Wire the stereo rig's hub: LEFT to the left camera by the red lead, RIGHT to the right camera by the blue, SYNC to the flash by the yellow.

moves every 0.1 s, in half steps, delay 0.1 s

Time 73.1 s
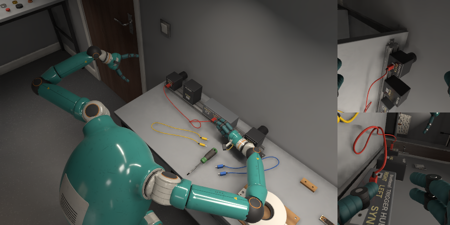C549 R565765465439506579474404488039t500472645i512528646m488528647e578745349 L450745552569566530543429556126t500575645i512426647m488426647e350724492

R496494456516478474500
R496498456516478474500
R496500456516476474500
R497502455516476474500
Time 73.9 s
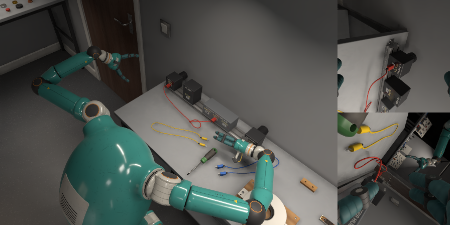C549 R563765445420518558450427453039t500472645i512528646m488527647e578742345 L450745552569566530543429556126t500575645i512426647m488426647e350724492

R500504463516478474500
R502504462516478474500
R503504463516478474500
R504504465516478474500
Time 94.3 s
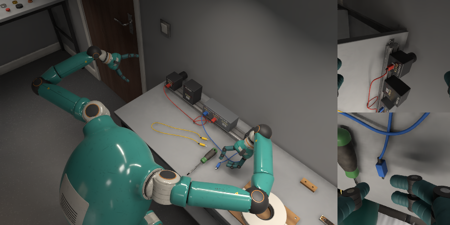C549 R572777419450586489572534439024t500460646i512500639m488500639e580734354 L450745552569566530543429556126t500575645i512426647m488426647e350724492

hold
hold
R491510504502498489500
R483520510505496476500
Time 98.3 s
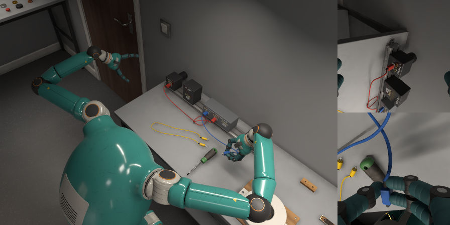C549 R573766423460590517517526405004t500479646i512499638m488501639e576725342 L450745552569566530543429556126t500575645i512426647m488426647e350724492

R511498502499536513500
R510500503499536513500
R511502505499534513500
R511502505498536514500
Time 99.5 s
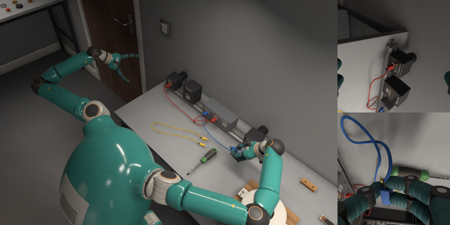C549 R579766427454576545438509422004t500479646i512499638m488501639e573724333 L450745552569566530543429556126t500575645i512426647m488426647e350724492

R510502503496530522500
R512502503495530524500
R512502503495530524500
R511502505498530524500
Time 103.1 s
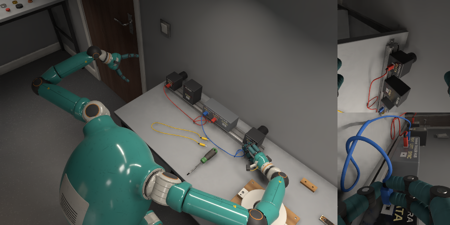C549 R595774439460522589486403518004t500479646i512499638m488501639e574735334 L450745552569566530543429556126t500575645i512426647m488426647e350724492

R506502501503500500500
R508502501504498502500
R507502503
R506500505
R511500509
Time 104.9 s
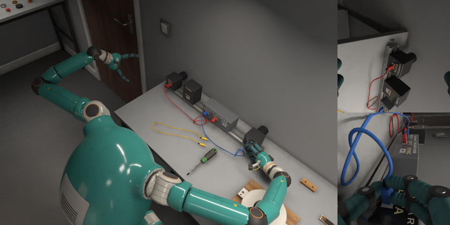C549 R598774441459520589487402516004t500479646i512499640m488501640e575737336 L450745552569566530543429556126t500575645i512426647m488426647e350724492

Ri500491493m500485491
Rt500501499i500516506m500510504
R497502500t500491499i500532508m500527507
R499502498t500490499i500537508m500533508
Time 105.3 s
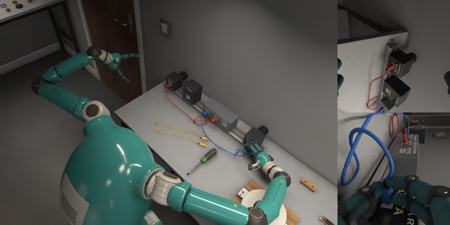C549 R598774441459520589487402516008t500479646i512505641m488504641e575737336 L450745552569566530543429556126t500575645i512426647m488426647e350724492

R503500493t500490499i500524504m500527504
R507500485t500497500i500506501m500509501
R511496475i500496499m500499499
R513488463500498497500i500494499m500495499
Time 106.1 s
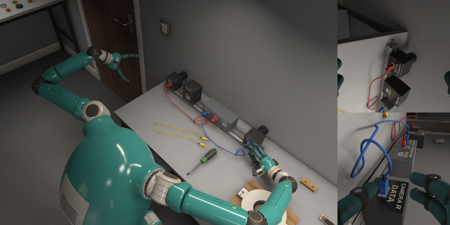C549 R598766428458527587472405516040t500471645i512528647m488528646e570726327 L450745552569566530543429556126t500575645i512426647m488426647e350724492

R463426443496488464500
R464428447497486465500
R466436453497486465500
R470448462497488468500
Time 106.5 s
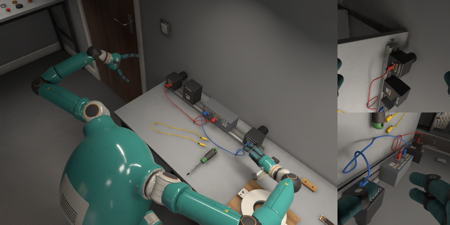C549 R590751416460540582446417514040t500471645i512528647m488528647e558709318 L450745552569566530543429556126t500575645i512426647m488426647e350724492

R483470480499492481500
R495490494500496493500
hold
hold
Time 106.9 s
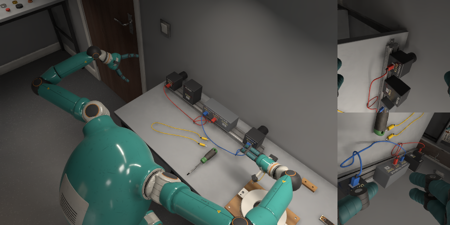C549 R587745412461546580435425513040t500471645i512528647m488528647e555706316 L450745552569566530543429556126t500575645i512426647m488426647e350724492

R500500500
B500496500
B500490500
B500483500
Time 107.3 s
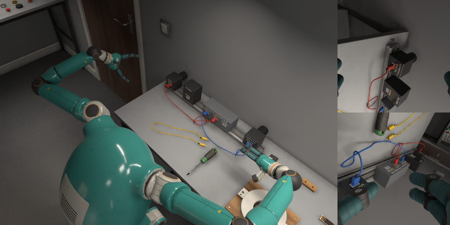C549 R588745411461546580436425513040t500471645i512528647m488528647e556706315 L451745551569566530543429556126t500575645i512426647m488426647e351724491

B500478500
B500473500
B500468500
B500466500
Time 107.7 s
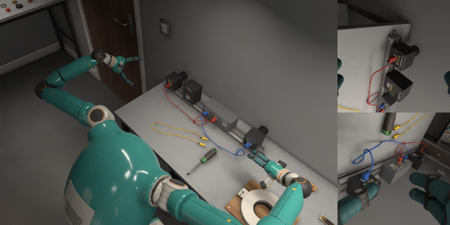C549 R596745403461546580436425513040t500471645i512528647m488528647e564706306 L458745542569566530543429556126t500575645i512426647m488426647e359724482

B500466500
B500467501
B500469501
B500473500
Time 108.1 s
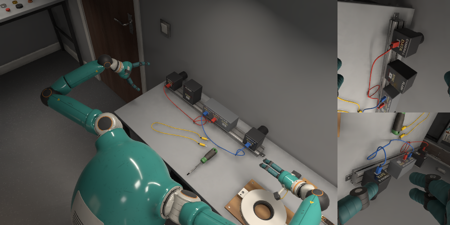C549 R606746392461546580436424512040t500471645i512528647m488528647e574706296 L468745531569566530543429556126t500575645i512426647m488426647e368724472

B500477500
B500483500
B500490500
hold
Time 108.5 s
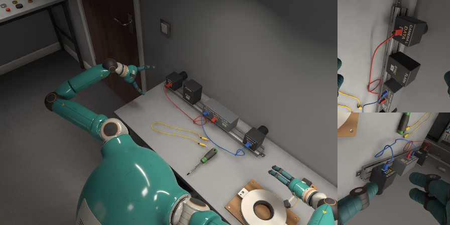C549 R611746386461546580436424512040t500471645i512528647m488528647e579706290 L474745525569566530543429556126t500575645i512426647m488426647e374724466

hold
hold
hold
hold
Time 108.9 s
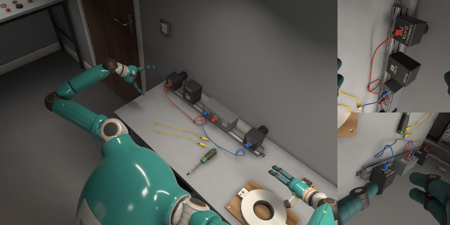C549 R611745387461546580436424512040t500471645i512528647m488528647e579706290 L473745526569566530543429556126t500575645i512426647m488426647e374724466

L519506486500496503500t500495500i500505500m500505500
L538512475497492507500t500488500i500512500m500512500
L554516466496490508500t500488500i500512500m500512500
L564518459496490508500t500490500i500511500m500511500e533472543
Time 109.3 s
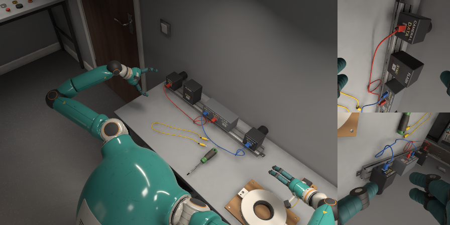C549 R611745386461546580436424512040t500471645i512528647m488528647e579706290 L481747521565569532543432560112t500565646i512436647m488436647e376720470

L570522454496492508500t500493500i500511500m500511500e543474553
L575524451497492507500t500494500i500511500m500511500e553472560
L576526448497490507500t500495500i500511500m500511500e567472565
L577524447496490508500t500494500i500511500m500511500
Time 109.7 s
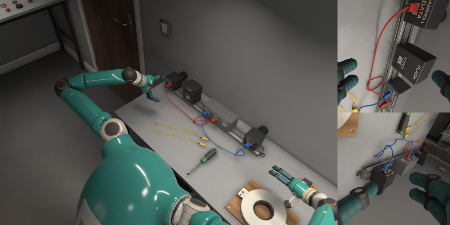C549 R611745386461546580436424512040t500471645i512528647m488528647e579706290 L496752511559573535542436564091t500557646i512449647m488449647e388714482

L578526444496490508500t500493500i500511500m500511500
L577524442496490508500t500492500i500511500m500511500
L573526437496490508500t500491500i500512500m500512500
L570526432496490508500t500491500i500512500m500512500e626478552
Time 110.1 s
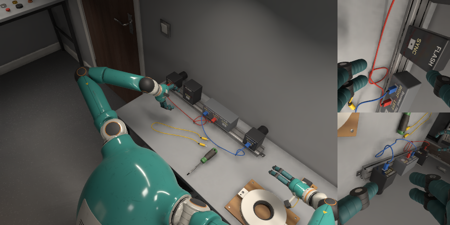C549 R611745386461546580436424512040t500471645i512528647m488528647e579706290 L513758498551578537541440568070t500549646i512461647m488461647e411709498

L565526426495490506500t500491500i500511500m500511500e631478538
L556526420497490507500t500492500i500505500m500505500e635478526
L547526414496492508500t500489500i500504500m500504500
L543526412496492508500t500488500
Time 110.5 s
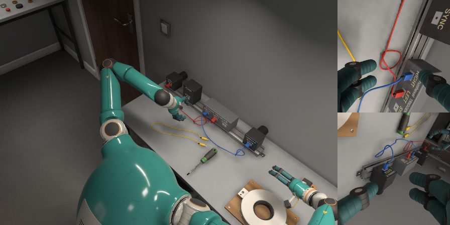C549 R611745386461546580436424512040t500471645i512528647m488528647e579706290 L525764481545581538540444573051t500538646i512470647m488470647e440705504

L540526409496490508500t500497499i500505499m500505499
L536524407496490508500t500490497i500510497m500510497e638488472
L532524408496492508500t500496499i500502499m500502499e628490459
L530524409496492508500t500488498i500506499m500506499e623496448
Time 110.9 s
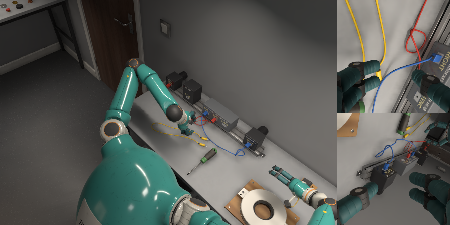C549 R611745386461546580436424512040t500471645i512528647m488528647e579706290 L534769462537584539537448577034t500528644i512477645m488477645e470703499

L527524414496490508500t500500501i500495501m500495501e611502445
L526520420496490508500t500502501i500496501m500496501e595500444
L522516432496492508500e576504448
L517514446497492507500
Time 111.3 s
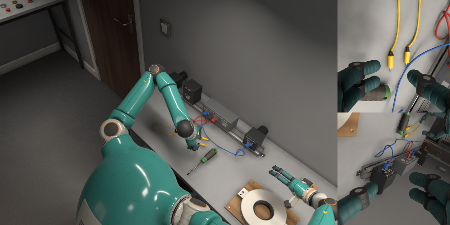C549 R611745386461546580436424512040t500471645i512528647m488528647e579706290 L539774445529587540535452581037t500528645i512474646m488474646e492703487

L511508467498496504500
hold
hold
hold
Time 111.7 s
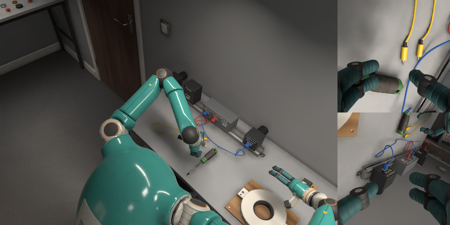C549 R611745386461546580436424512040t500471645i512528647m488528647e579706290 L540775440527588539534453582038t500528645i512473646m488473646e496704484

hold
hold
Lt500512500i500508502m500508502
Li500517495m500517495
Li500517495m500517495
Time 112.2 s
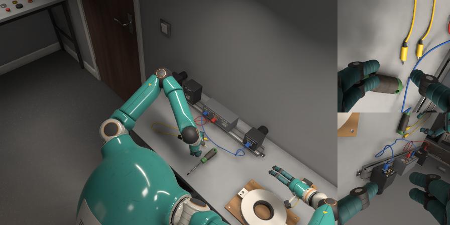C549 R611745386461546580436424512040t500471645i512528647m488528647e579706290 L540775440527588539534453582040t500536645i512479647m488479647e496704484

Li500517494m500517494
Li500514495m500514495
Li500513496m500513496
Li500510496m500510496
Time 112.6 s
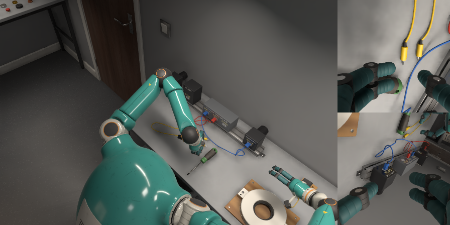C549 R611745386461546580436424512040t500471645i512528647m488528647e579706290 L540775440527588539534453582025t500540645i512498640m488498640e496704484

hold
hold
hold
L505520521490498507500
L509538540479496512500
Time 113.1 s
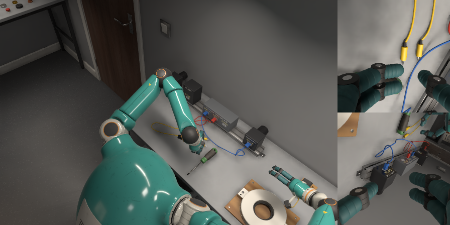C549 R611745386461546580436424512040t500471645i512528647m488528647e579706290 L541775441526588539534454582019t500540645i512504638m488504638e495705486

L511546549476496515500
L510546545478496514500
L506544525487498509500
L503540508495500504500
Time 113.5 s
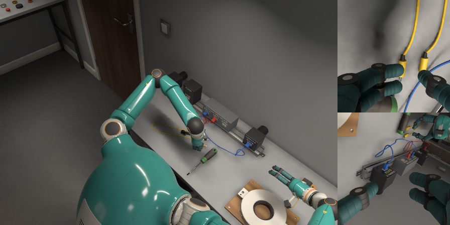C549 R611745386461546580436424512040t500471645i512528647m488528647e579706290 L542785450515596524535472589019t500540645i512504637m488504637e488714494

L500530500
L500522500
hold
L500504500
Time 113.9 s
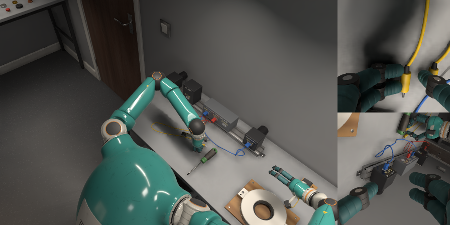C549 R611745386461546580436424512040t500471645i512528647m488528647e579706290 L542791450515596523536473589019t500540645i512504637m488504637e489717494

hold
hold
Lt500491500i500500501
Lt500483500
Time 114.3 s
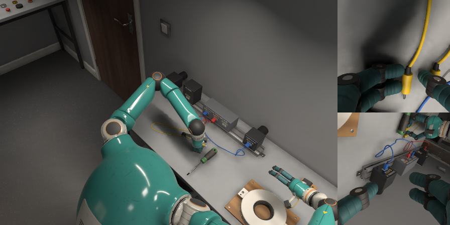C549 R611745386461546580436424512040t500471645i512528647m488528647e579706290 L542791450515596523536473589019t500540645i512504637m488504637e489718494

L500500500i500499502
Lt500484500
Lt500484499i500500499
Lt500483499m500501500
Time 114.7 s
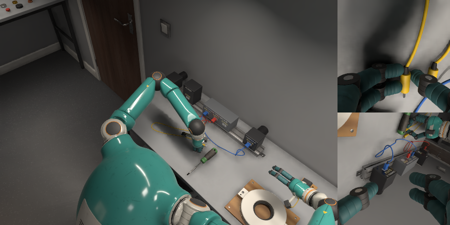C549 R611745386461546580436424512040t500471645i512528647m488528647e579706290 L543791451515596524535472589008t500528647i512503639m488503638e489717494

Lt500483498
Li500502498m500503499
Li500503498m500505497
Lm500507496
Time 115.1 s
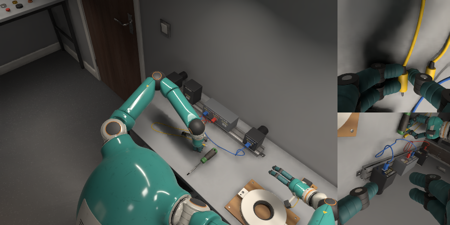C549 R611746386461546580436424512040t500471645i512528647m488528647e579706290 L543790451516596525535471589005t500525648i512503637m488502639e489717494

Li500504498m500509494
Lm500510493
L498508497i500504499m500511492
L498498497
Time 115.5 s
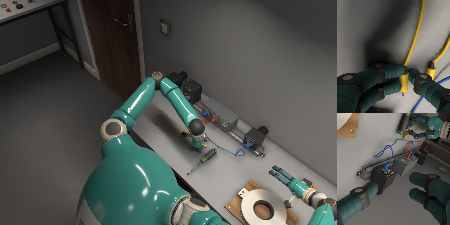C549 R611746386461546580436424512040t500471645i512528647m488528647e579706290 L543790451516596525535471589005t500526649i512504637m488503638e489717494

L497484500494498502500e491484501
L495456514486490498500i500499500m500501499
L489430530477482492500m500502499
L482422543473478493500m500504498
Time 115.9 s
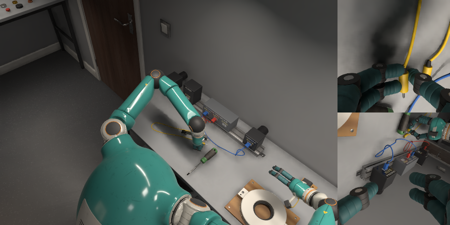C549 R611745386461546580436424512040t500471645i512528647m488528647e579705290 L542784452515597519531477592005t500524649i512503638m488501639e481713498

L480420551471478494500i500503497m500508496
L479424557471478494500i500506496m500513494
L478430558471478494500i500509494m500513493
L476448559473476493500
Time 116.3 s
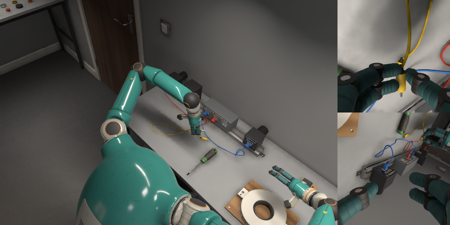C549 R611745386461546580436424512040t500471645i512528647m488528647e579705290 L537767463519598501513497599004t500522648i512501638m488500640e461710504

L476464562473476493500
L474480563471478494500
L474486563471478494500
L474494563473478493500
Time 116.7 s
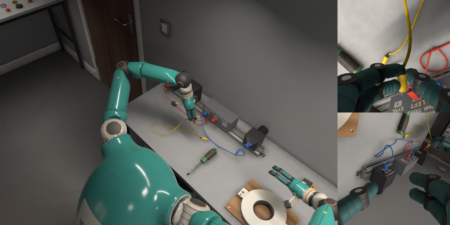C549 R611745386461546580436424512040t500471645i512528647m488528647e579705290 L532760476526595483496518598004t500523649i512503638m488502639e443712506

L474498563473476493500
L473502562473476493500
L473504562473478493500
L475508560473478493500
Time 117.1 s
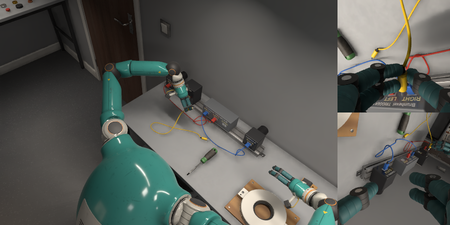C549 R611745386461546580436424512040t500471645i512528647m488528647e579705290 L526759489536588470481539590004t500524649i512503638m488502639e429715506

L476512562473478493500
L476516559473478493500
L477520556473476493500
L477528554473476493500
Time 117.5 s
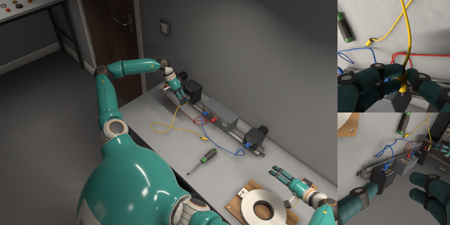C549 R611745386461546580436424512040t500471645i512528647m488528647e579705290 L521762502547578459470558576004t500524649i512503638m488502639e421718504

L478536548473478493500e478506494
L480546541471478494500
L486546535473478493500
L491532521484486495500
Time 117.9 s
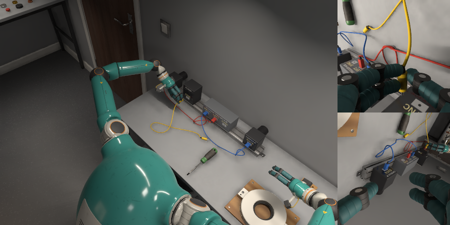C549 R611746386461546580436424512040t500471645i512528647m488528647e579706290 L516770511558566452462574556004t500524649i512503638m488502639e417721503

hold
hold
hold
L514506509501504502500
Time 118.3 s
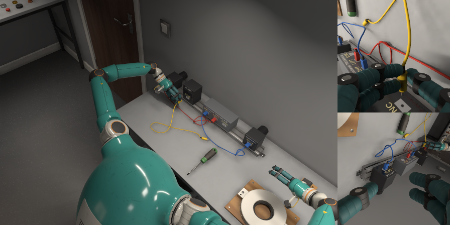C549 R611745386461546580436424512040t500471645i512528647m488528647e579706290 L516773513561563452461577551004t500524649i512503638m488502639e417721503

L528510519501508502500
L528508519
L519504513
L507500507
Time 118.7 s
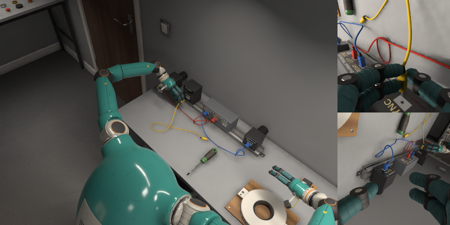C549 R611746386461546580436424512040t500471645i512528647m488528647e579706290 L520774516559563450462576552004t500524649i512503638m488502639e424725506

hold
hold
hold
L502498503
L506498505
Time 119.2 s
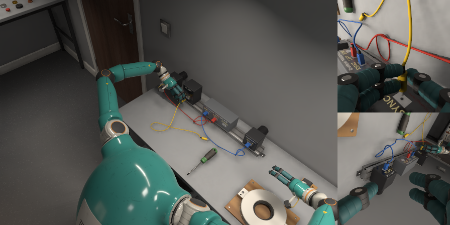C549 R611746386461546580436424512040t500471645i512528647m488528647e579706290 L521774517559564450462576553004t500524649i512503638m488502639e424725506

L506500505
L507502503
L506504501
L507504503
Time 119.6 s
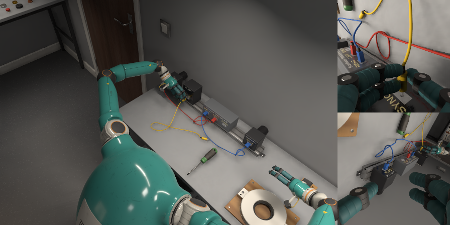C549 R611745386461546580436424512040t500471645i512528647m488528647e579706290 L522774518559563450462576553004t500524649i512503638m488502639e426725507

L509502509
L509502513
L512500516
L514500519502500499500
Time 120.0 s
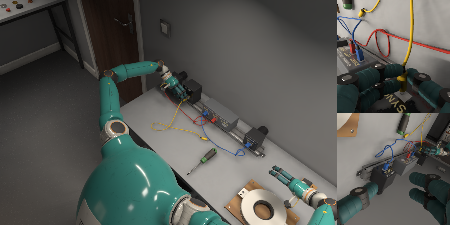C549 R611745386461546580436424512040t500471645i512528647m488528647e579706290 L524775519559563450462576552004t500524649i512503637m488502639e429726507

L515500521504502495500i500502500m500504496
L516498525505504494500m500506494
L519498526502496499500i500504500m500508493
L517496520496490505500i500508498m500512491
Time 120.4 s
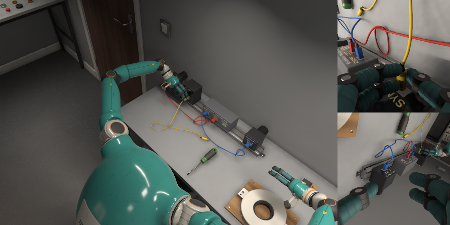C549 R611745386461546580436425512040t500471645i512528647m488528647e579706290 L525775521558563448465576554005t500522648i512500639m488500639e432728508

Li500511496m500514490
L515496521505498496500i500512495
L514498522
hold
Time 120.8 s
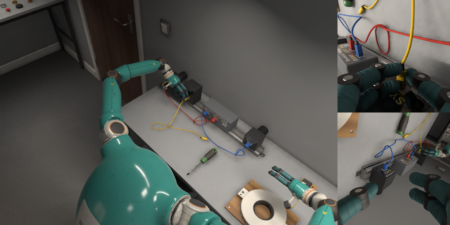C549 R611745386461546580436425512040t500471645i512528647m488528647e579706290 L525774521557564448462576552004t500523649i512502640m488501638e433728508

L514500522504496495500
hold
hold
L505502511
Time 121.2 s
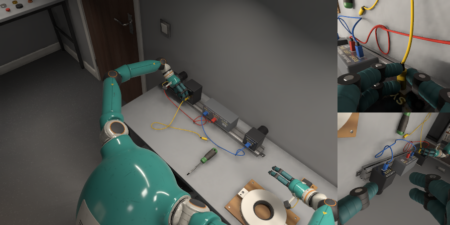C549 R611745386461546580436425512040t500471645i512528647m488528647e579706290 L525774521557563448463577552004t500523649i512503640m488501637e433728508

L496502501
L494504499
Li500501496m500496505
Li500500497
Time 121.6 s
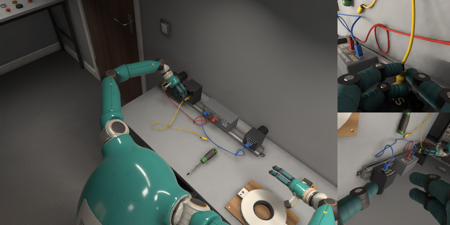C549 R611746386461546580436424512040t500471645i512528647m488528647e579706290 L525775521559563450463577553000t500523649i512502641m488512630e430727508

L499500498i500500497
Li500505495m500496503
Li500510492m500494504
Li500515490m500491505
